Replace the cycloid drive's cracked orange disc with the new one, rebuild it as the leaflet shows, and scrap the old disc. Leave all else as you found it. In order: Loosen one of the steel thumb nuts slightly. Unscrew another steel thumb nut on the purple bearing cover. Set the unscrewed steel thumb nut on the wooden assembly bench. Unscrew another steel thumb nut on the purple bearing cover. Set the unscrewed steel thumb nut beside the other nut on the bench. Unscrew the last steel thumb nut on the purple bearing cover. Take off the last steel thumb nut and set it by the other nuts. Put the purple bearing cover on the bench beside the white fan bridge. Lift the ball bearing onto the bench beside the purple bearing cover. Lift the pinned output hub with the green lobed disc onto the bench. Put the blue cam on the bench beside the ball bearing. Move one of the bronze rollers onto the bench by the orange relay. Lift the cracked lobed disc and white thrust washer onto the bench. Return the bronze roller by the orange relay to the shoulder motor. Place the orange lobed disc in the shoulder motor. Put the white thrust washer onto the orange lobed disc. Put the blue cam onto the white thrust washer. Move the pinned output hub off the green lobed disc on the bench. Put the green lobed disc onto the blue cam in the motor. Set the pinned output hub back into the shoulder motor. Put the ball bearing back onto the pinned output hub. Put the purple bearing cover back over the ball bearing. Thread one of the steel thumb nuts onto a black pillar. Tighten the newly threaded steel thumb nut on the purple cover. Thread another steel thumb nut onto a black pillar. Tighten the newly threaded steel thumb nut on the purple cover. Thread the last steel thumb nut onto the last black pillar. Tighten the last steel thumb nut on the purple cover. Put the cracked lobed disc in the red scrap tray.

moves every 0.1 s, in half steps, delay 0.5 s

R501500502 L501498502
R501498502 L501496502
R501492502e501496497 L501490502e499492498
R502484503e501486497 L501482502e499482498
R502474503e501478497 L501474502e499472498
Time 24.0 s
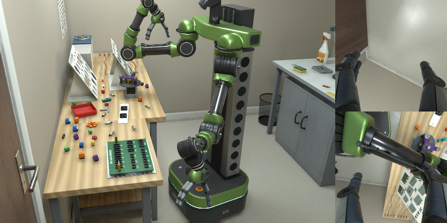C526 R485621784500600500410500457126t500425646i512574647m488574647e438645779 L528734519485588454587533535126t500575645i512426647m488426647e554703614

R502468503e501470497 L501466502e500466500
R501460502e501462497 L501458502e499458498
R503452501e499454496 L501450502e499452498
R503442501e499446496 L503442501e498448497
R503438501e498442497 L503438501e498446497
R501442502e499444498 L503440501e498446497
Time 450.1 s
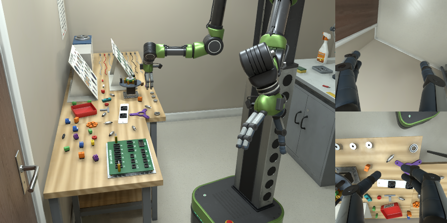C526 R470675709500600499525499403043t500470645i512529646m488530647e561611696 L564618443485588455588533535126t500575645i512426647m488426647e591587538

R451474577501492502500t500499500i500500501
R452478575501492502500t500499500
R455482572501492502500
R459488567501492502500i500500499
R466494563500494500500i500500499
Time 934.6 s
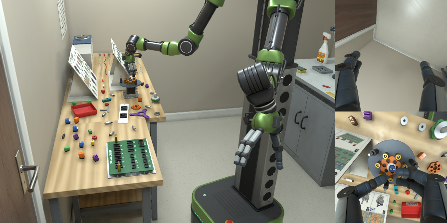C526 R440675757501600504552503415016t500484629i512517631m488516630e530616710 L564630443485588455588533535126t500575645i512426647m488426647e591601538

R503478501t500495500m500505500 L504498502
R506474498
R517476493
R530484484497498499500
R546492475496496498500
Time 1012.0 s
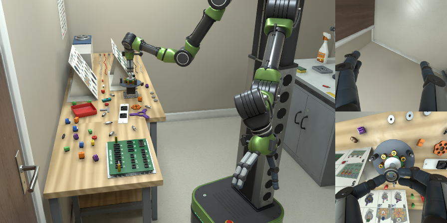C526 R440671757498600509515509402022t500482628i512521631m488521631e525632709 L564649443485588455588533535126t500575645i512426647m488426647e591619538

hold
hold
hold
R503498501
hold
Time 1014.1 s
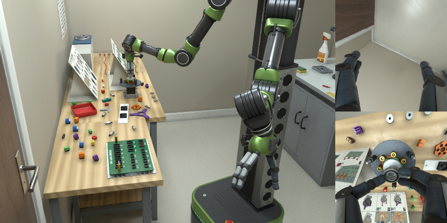C526 R440674757499600506515507401022t500481628i512521631m488520631e525632710 L564649443485588455588533535126t500575645i512426647m488426647e591619538

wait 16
R503502501 L503504501
R503512501e497512499 L503512501e499512498
R503520501e497520499 L503518501e499520498
R501516502e496520501 L501516502e499518498
hold
L501500502
hold
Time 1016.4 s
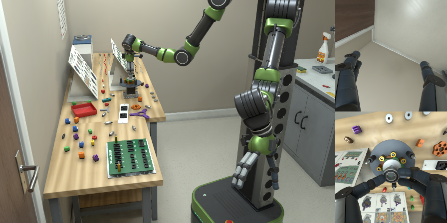C526 R440675757499600505515505401022t500481629i512520630m488520630e525632710 L564650443485588455588533535126t500575645i512426647m488426647e591619538

hold
hold
hold
R503504501 L503504501
R503516501e497516499 L503516501e499516498
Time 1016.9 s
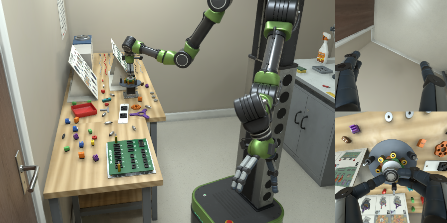C526 R440677757499600505515505401022t500481629i512520630m488520630e525635710 L564652443485588455588533535126t500575645i512426647m488426647e590622538

R503526501e497526499 L503526501e499526498
R501526502e497528499 L501526502e499528498
R500512500t500504498i500498500m500498500
hold
Rt500502499i500497499m500497499
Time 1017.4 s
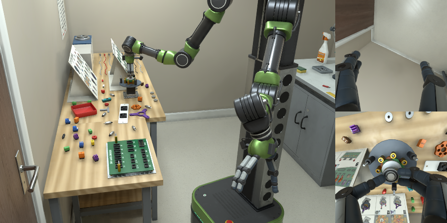C526 R440678757499600505515505401022t500481629i512520630m488520630e525635710 L564653443485588455588533535126t500575645i512426647m488426647e591622538

hold
hold
hold
hold
hold
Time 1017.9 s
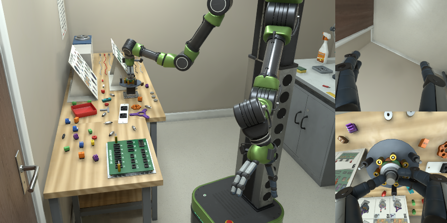C526 R440681757499600505515505401022t500481628i512520631m488520631e525639710 L564657443485588455588533535126t500575645i512426647m488426647e591626538

R501502502
R499500503
hold
R498502504
hold
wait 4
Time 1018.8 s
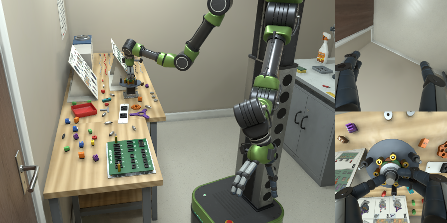C526 R440681757499600505515505401022t500481628i512520630m488520630e525639710 L564657443485588455588533535126t500575645i512426647m488426647e591626538

hold
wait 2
Ri500498500m500498500
Rt500501500i500499500m500499500
Rt500499500i500501500m500501500
Rt500498500i500502500m500502500
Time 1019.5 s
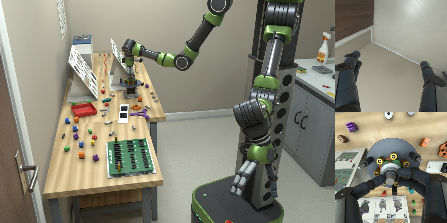C526 R440682757499600505515505401022t500481628i512520630m488519630e524639711 L564657443485588455588533535126t500575645i512426647m488426647e591626538

Rt500496500i500504500m500504500
Rt500495500i500505500m500505500
Rt500493501
Rm500503500
R503498501t500497501
Ri500501500
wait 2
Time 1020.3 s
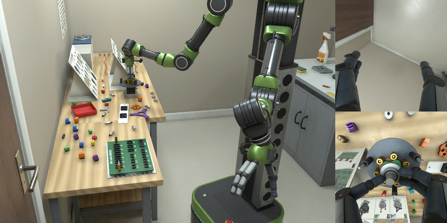C526 R440682757499600505515505401028t500478628i512523630m488523630e524639711 L564657443485588455588533535126t500575645i512426647m488426647e591626538

R501496502
R501494502
R501490502
R501486502
R501480502
R503476501
R503472501
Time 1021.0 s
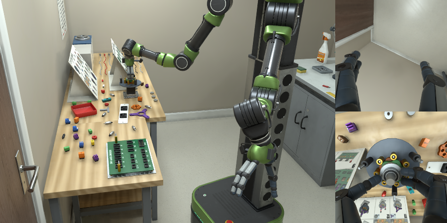C526 R440682757499600505515505401036t500473629i512526630m488526630e524639711 L564657443485588455588533535126t500575645i512426647m488426647e591626538

R502468499
R501464497500494500500
R502466496497486499500
R503470498494480499500
R505474497494478499500
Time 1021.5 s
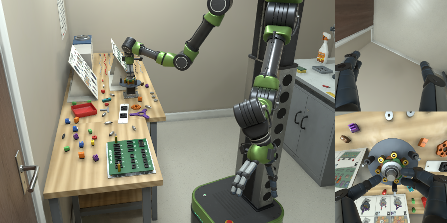C526 R440678757499600505516505401036t500473629i512526630m488526630e524638711 L564657443485588455588533535126t500575645i512426647m488426647e591626538

R505478497494480499500
R505482497496482501500
R503488498497486499500
R503492498497490499500
hold
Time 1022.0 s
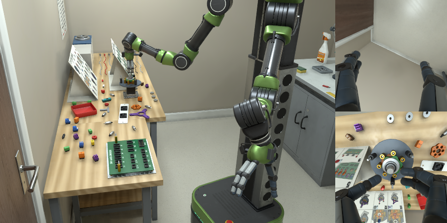C526 R440671756499600503522503403036t500473629i512526630m488526630e524638711 L564657443485588455588533535126t500575645i512426647m488426647e591626538

hold
hold
hold
hold
hold
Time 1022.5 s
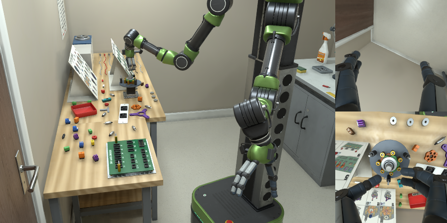C526 R440668756500600500535500406036t500473629i512526630m488526630e524638712 L564657443485588455588533535126t500575645i512426647m488426647e591626538

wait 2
R502498496
R505498489
R509498482
R513498474
R517496461
R520494452
R523496442
R526498436
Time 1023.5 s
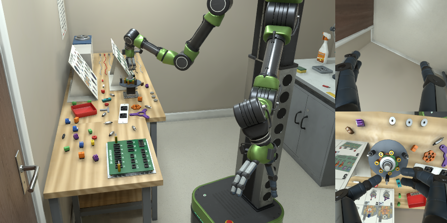C526 R441668754500600500535500406036t500473629i512526630m488526630e525639711 L564657443485588455588533535126t500575645i512426647m488426647e591626538

R529502426
R532506420500498500500
R531512415500492500500
R531518415500484500500
R531524418499480498500
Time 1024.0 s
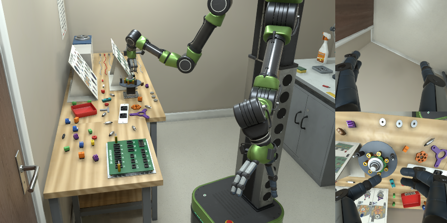C526 R445667744500600500535500406036t500473629i512526630m488526630e529641707 L564657443485588455588533535126t500575645i512426647m488426647e591626538

R530528421499478498500
R529530422497478499500
R527530423498476501500
R527532423498476501500
R526534421500478500500
